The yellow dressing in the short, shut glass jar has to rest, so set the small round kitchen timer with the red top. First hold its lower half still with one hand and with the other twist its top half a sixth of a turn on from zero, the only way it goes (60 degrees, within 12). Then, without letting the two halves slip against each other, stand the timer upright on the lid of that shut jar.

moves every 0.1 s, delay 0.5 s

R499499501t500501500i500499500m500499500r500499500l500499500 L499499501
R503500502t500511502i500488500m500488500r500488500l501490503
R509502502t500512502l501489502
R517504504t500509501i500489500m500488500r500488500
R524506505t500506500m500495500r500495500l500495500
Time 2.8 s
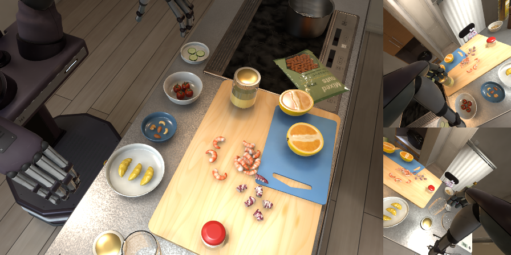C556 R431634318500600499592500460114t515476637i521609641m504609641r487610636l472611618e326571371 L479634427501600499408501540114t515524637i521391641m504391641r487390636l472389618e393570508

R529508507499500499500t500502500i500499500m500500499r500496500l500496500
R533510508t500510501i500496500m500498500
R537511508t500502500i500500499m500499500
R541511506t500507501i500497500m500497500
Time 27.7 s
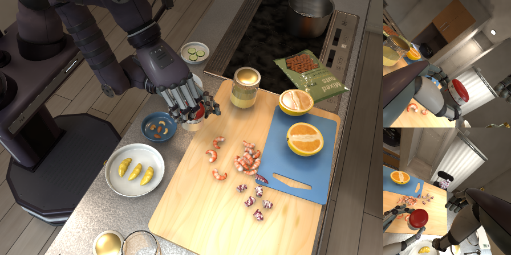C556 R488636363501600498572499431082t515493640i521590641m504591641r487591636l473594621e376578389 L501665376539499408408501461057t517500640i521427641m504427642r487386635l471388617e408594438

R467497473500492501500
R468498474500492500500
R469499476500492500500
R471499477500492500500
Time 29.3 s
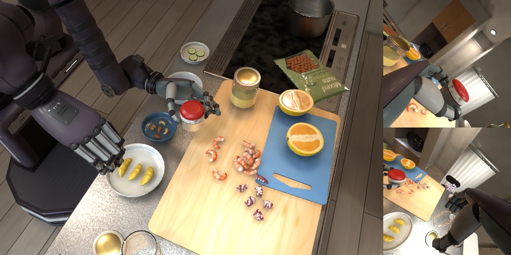C556 R452633330501600499591499459082t515493640i521590641m504591641r487591636l473594621e341571372 L501665376539499408408501461057t517500640i521427641m504427642r487386635l471388617e408594438

L500499502
L501498504
L503498507
L506497511
L508498513
L510497515
L511498515
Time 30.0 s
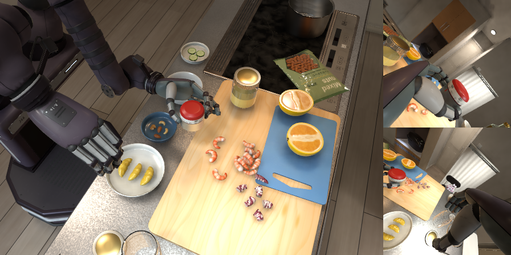C556 R451633330500600499591499459082t515493640i521590641m504591641r487591636l473594621e340571371 L501665376539499408408501461057t517500640i521427641m504427642r487386635l471388617e408594438

L513497518
L514497520
L515496521
L516496522e509500508
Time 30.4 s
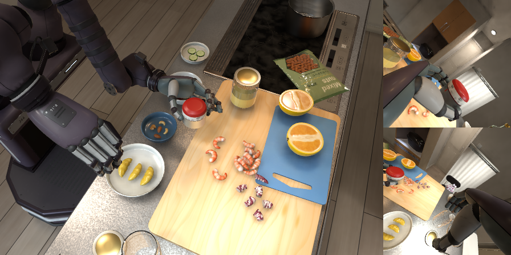C556 R451633330500600499591499459082t515493640i521590641m504591641r487591636l473594621e340571371 L502665378539499408408501461057t517500640i521427641m504427642r487386635l471388617e409594440

L517496523
L517496524
L518496525
L519496526
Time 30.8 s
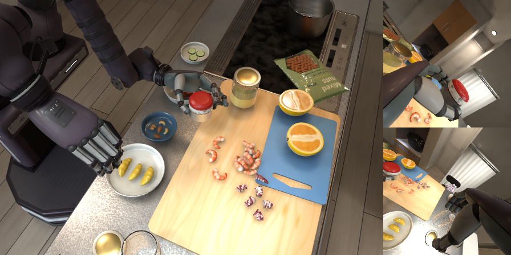C556 R451633330500600499591499459082t515493640i521590641m504591641r487591636l473594621e340571371 L507664384539499408408501461057t517500640i521427641m504427642r487386635l471388617e412593443

L520496527
L520496527e512502511
L520497527e512503511
L520497527e511503511
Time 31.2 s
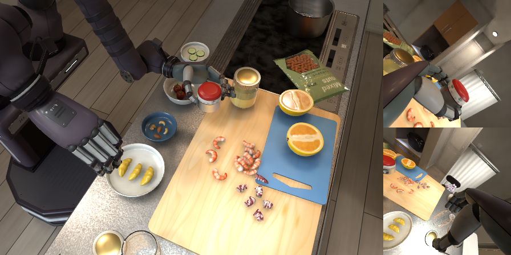C556 R451633330500600499591499459082t515493640i521590641m504591641r487591636l473594621e340571371 L512663391538499408408501462057t517500640i521427641m504427642r487386635l471388617e415593446

L520497527e512503512
L519497527e512503512
L518499527e513504511
L518500527e513505511
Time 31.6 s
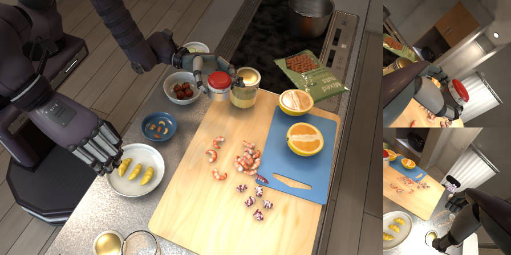C556 R451633330500600499591499459082t515493640i521590641m504591641r487591636l473594621e340571371 L519662400538499408408501462057t517500640i521427641m504427642r487386635l471388617e420593451

L519501527e514507511
L519502526e514508510
L520504526e515510510
L520505525e515511509
